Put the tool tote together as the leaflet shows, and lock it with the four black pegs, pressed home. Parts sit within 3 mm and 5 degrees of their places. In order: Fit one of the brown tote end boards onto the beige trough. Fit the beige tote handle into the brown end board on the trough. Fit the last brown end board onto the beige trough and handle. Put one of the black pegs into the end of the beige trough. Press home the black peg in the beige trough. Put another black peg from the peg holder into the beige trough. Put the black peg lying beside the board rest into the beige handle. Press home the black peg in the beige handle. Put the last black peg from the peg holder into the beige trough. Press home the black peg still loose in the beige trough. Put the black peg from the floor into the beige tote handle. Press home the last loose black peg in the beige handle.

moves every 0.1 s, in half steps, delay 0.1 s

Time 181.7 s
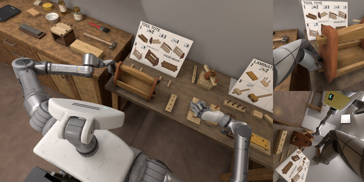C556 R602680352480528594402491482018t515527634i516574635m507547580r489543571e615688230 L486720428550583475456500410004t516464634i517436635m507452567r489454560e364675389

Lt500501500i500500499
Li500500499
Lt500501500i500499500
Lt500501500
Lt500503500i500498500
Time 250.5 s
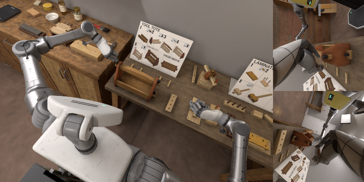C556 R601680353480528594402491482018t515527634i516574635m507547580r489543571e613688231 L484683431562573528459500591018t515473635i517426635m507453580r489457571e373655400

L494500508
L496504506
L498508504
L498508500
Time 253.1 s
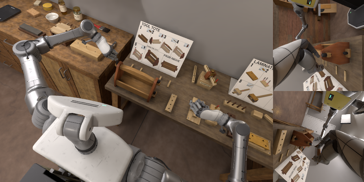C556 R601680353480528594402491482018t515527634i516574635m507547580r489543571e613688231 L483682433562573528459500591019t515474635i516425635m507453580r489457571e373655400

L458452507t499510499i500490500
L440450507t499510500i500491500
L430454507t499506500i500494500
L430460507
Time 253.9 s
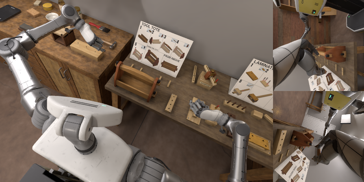C556 R600680353480528594402491482018t515527634i516574635m507547580r489543571e613688231 L462666436562573528459500591038t512487634i516412636m507453580r489457571e363646392

hold
hold
hold
hold
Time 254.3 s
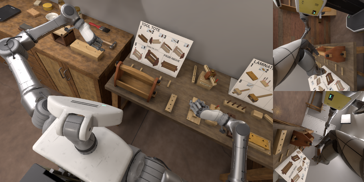C556 R601680353480528594402491482018t515527634i516574635m507547580r489543571e613688231 L462666436562573528459500591038t512487634i516412636m507453580r489457571e362646392

hold
hold
hold
hold
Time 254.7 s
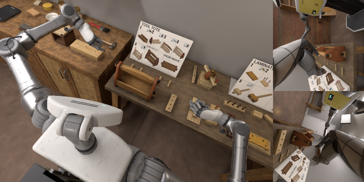C556 R601680353480528594402491482018t515527634i516574635m507547580r489543571e613688231 L462666436562573528459500591038t512487634i516412636m507453580r489457571e362646392

done
